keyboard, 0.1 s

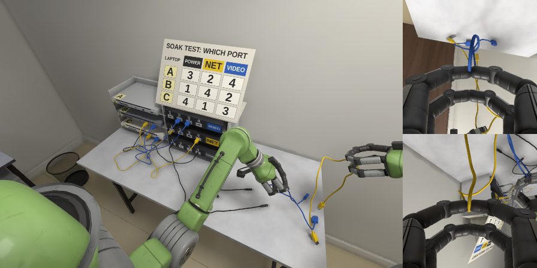R 453 416 354, -45 64 62, -81 -1 -58, 0, tips 18 -8 131, 18 7 131, -18 5 131, -18 -5 131. L 273 528 334, 70 71 -12, 17 0 99, 0, tips 19 7 130, 18 -5 130, -18 -5 131, -18 5 131. Base. Head 25 41. Camera 1540, 0 66 75, 100 0 0

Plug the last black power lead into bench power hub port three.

R> d2 r8 w9
